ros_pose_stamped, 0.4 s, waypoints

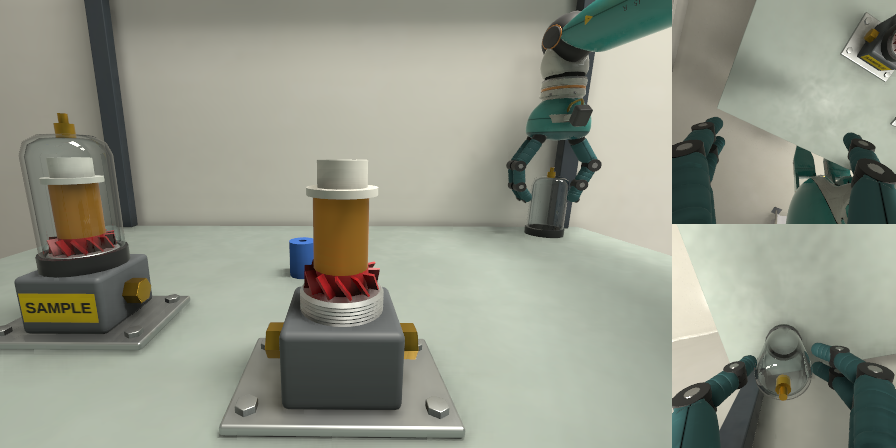R 540 -585 71, 0 0 -100, 55 84 0, 59, tips 0 -38 145, 12 38 146, -12 38 146. L 361 222 153, 0 0 -100, 0 -100 0, 126, tips 0 75 145, 12 -74 147, -12 -74 147. Base. Head -24 12. Camera 184 -38 135, 89 -40 -21, -41 -91 0
right_pose: {position: {x: 0.5403, y: -0.5851, z: 0.0714}, orientation: {x: 0.284, y: 0.959, z: -0.001, w: 0.002}}
right_gripper: {position: 0.0593}
right_thumb: {thumb_x: 0.0000, thumb_y: -0.0385, thumb_z: 0.1452}
right_index: {index_x: 0.0115, index_y: 0.0376, index_z: 0.1464}
right_middle: {middle_x: -0.0115, middle_y: 0.0382, middle_z: 0.1464}
left_pose: {position: {x: 0.3611, y: 0.2217, z: 0.1533}, orientation: {x: 1.000, y: 0.001, z: 0.000, w: 0.000}}
left_gripper: {position: 0.1261}
left_thumb: {thumb_x: 0.0000, thumb_y: 0.0751, thumb_z: 0.1454}
left_index: {index_x: 0.0115, index_y: -0.0741, index_z: 0.1465}
left_middle: {middle_x: -0.0115, middle_y: -0.0741, middle_z: 0.1465}
base: {forward: 0.0000, left: 0.0000, turn_left: 0.000}
head: {pan: -0.417, tilt: 0.211}

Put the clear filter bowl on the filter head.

right_pose: {position: {x: 0.5405, y: -0.5850, z: 0.0707}, orientation: {x: 0.284, y: 0.959, z: -0.005, w: 0.002}}
right_gripper: {position: 0.0443}
right_thumb: {thumb_x: 0.0000, thumb_y: -0.0323, thumb_z: 0.1452}
right_index: {index_x: 0.0115, index_y: 0.0287, index_z: 0.1465}
right_middle: {middle_x: -0.0115, middle_y: 0.0320, middle_z: 0.1464}
left_pose: {position: {x: 0.3611, y: 0.2216, z: 0.1533}, orientation: {x: 1.000, y: 0.001, z: 0.000, w: 0.000}}
base: {forward: -0.0001, left: 0.0001, turn_left: 0.000}
